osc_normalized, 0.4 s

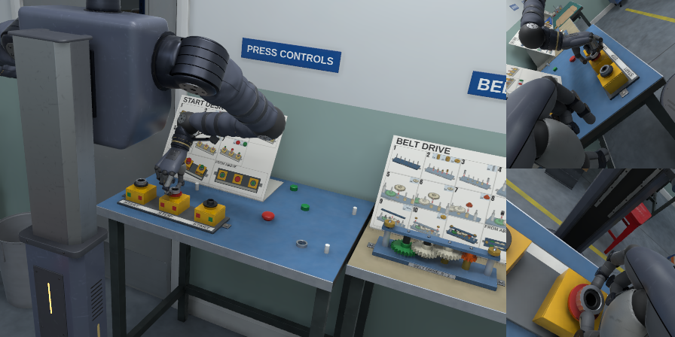R 325 -26 60, 0 0 -100, -100 5 0, 15, tips 17 25 106, 18 67 108, 7 45 63, -10 42 56, -22 42 51. L 398 360 171, -5 -26 -97, 16 95 -26, 19, tips 15 -23 125, 15 -70 125, 6 -43 74, -10 -41 66, -22 -39 59. Camera -843 -676 700, 88 30 -38, 36 -93 8

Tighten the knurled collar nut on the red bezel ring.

[0.005, 0.005, 0.001, 0.006, 0.001, -0.586, 1.00, 0.000, 0.000, 0.000, 0.000, 0.000, 0.000, 0.000, 0.000, 0.000, -0.001, 0.007, -0.005, -0.003, 0.005, -0.008, 0.000, 0.000, 0.000, 0.000, 0.000, 0.000, 0.60, 0.000, 0.000, 0.000, 0.000, 0.000, 0.000, 0.000, 0.000, 0.000, 0.000, 0.000, 0.000, 0.000, 0.000, 0.000]
